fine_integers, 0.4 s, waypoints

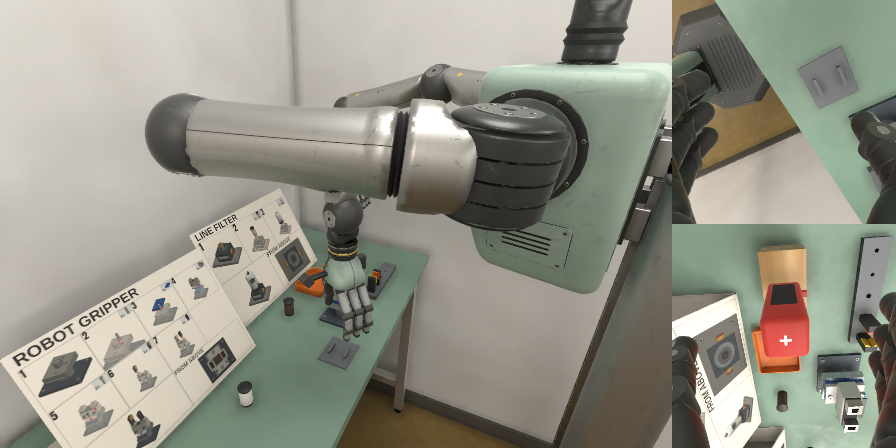R 703 -299 255, 0 0 -100, -96 -27 0, 126, tips 0 -74 146, 23 72 147, 0 72 147, -23 72 147. L 363 126 204, 0 0 -100, 94 -34 0, 99, tips 0 59 145, 23 -58 147, 0 -58 147, -23 -58 147. Base. Camera -39 609 714, 59 -68 -43, -76 -66 0
70270,-29917,25521,-24951,19011,11,12610,0,-7380,14588,2303,7239,14705,0,7218,14686,-2303,7243,14676,36348,12566,20361,-25637,-18081,-18,9928,0,5913,14519,2303,-5782,14671,0,-5785,14687,-2303,-5786,14711,0,0,0

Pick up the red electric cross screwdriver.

69993,-28834,23021,-24895,19096,-18,11000,0,-6233,14491,2303,5988,14669,0,6356,14692,-2303,6380,14686,36351,12534,20363,-25638,-18196,-18,9993,0,5932,14506,2303,-5821,14665,0,-5824,14681,-2303,-5825,14705,-45,4,-1
